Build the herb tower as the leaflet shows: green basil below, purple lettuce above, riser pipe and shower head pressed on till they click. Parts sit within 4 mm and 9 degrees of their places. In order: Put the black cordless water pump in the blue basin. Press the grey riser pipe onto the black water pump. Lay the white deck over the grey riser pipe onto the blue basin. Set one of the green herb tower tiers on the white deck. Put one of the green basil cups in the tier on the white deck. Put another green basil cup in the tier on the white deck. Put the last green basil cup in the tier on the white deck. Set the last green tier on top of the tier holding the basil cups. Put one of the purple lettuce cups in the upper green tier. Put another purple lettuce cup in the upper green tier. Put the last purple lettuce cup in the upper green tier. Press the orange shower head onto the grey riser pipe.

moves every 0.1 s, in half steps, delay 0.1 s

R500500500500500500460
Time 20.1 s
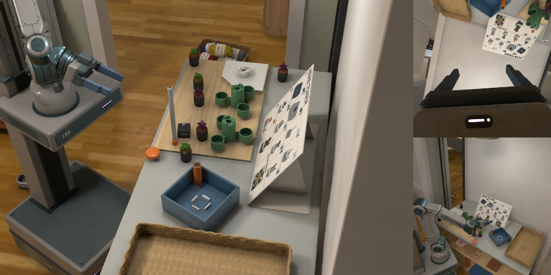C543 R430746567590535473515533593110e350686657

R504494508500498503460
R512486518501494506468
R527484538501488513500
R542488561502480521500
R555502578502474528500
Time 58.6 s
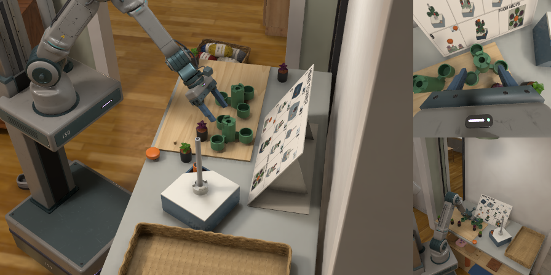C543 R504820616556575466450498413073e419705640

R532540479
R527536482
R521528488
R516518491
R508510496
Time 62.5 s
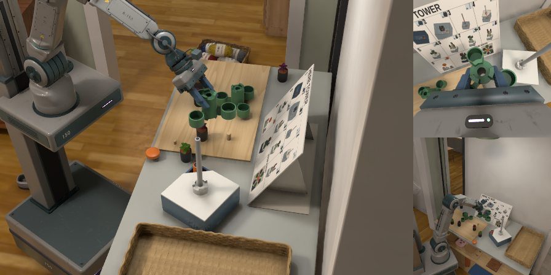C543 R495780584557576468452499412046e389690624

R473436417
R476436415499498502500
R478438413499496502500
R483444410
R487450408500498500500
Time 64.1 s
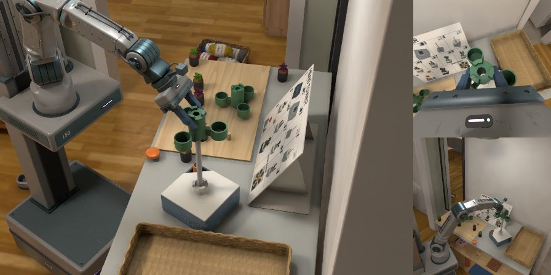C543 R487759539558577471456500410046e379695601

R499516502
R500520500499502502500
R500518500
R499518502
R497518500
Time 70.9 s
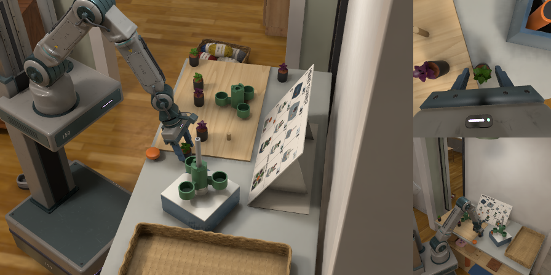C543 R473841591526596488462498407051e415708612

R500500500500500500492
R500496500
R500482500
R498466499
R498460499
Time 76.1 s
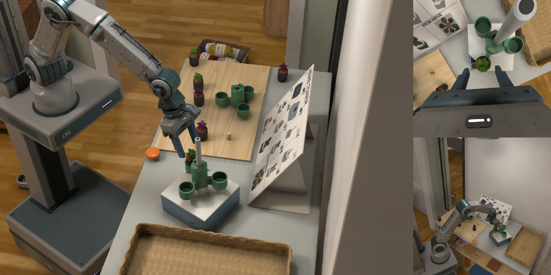C543 R477801557522596483443498418060e397701602

R486478586502484504500
R491490604503482507500
R497500613503480507500
R500504615504478505500
R503508614504476505500
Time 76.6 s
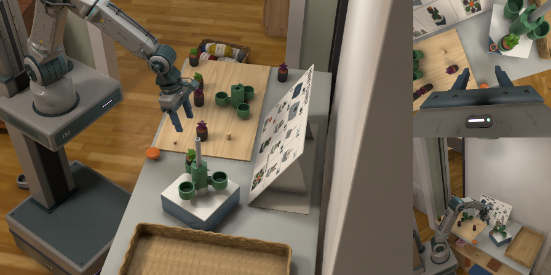C543 R474797582521597488458498409060e391694613

R504514613503474507500
R506516614503474507500
R507518612503474507500
R507518612503474507500
R505520611503474507500
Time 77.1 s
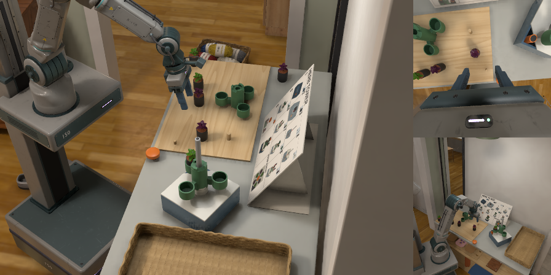C543 R476801613518598495480498402060e393692620

R505522611503474507500
R506522609500474507500e536514511
R508524611500474507500e542518513
R509526609501474506500
R509528609501474506500
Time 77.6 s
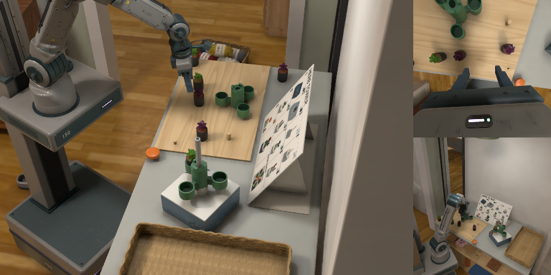C543 R478807642512599499504498400060e401695625

R509528609500476507500
R509530609500478507500
R510532605499478504500
R510536597499480504500
R511536588499482504500
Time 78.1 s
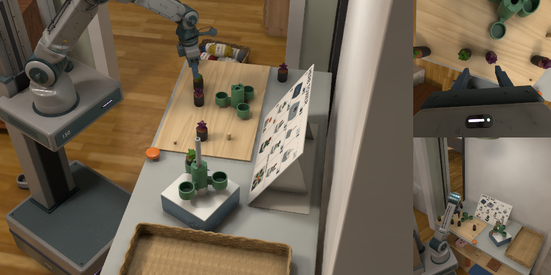C543 R481815671506600500526498403060e415703633

R510532566500488503500
R506522541502492501500
R503510517
hold
R500500500
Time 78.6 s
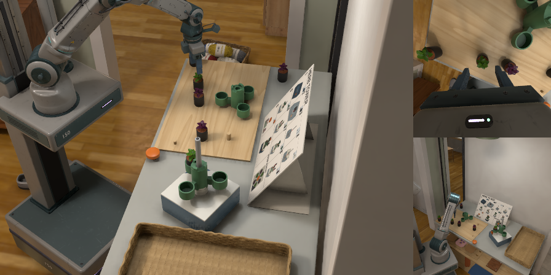C543 R483822684504600500534499406060e424710640

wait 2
R500510500
R503524500
R503542500
R503552500498500499500
R502554501
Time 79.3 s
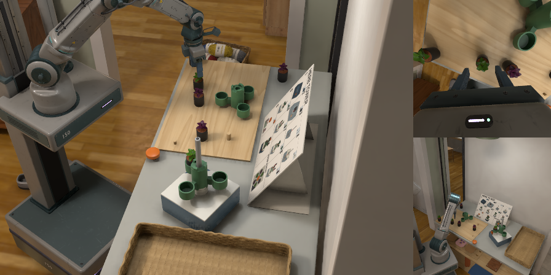C543 R483827684504600500534499406060e427712641

R502550501
R503538500
R503526500
R500512500
R500504500
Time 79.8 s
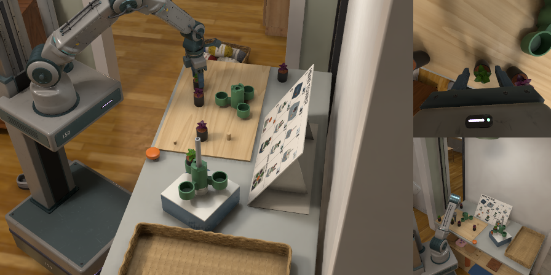C543 R484838684504600499534498406060e432718644

hold
R500500500500500500473
hold
hold
hold
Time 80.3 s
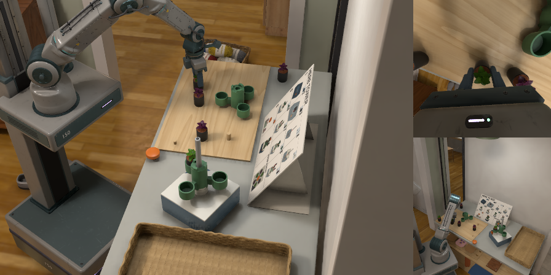C543 R484839684504600500534498406038e432718644

R500496500
R498482499500500500492
R498466499
R500458500e486484485
R500462500
R501476498
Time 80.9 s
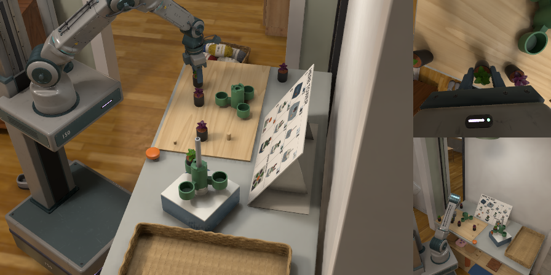C543 R484833684505600500534498406038e430715642

hold
hold
hold
R501484498
R505468493500502500500
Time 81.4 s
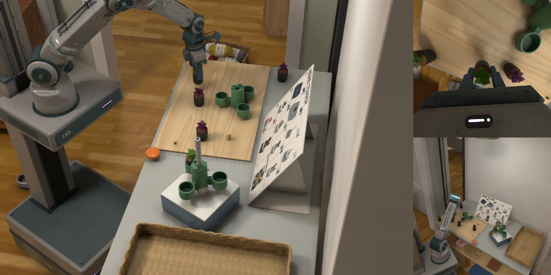C543 R484830684504600500534498406038e429714641

R507448476500508500500
R508438454500514500500
R508440430500518500500
R507448410499522502500
R508456401499526502500
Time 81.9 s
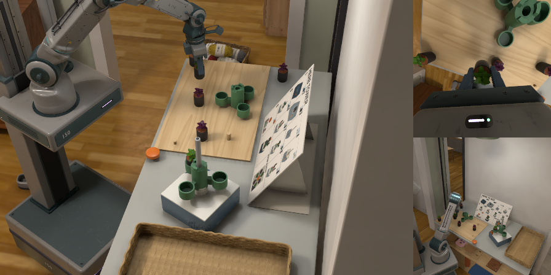C543 R486816672505600499524498403038e422708636

R510462399500528500500
R511466398500528500500
R512468396500530500500
R513470394500532500500
R513470394498532499500
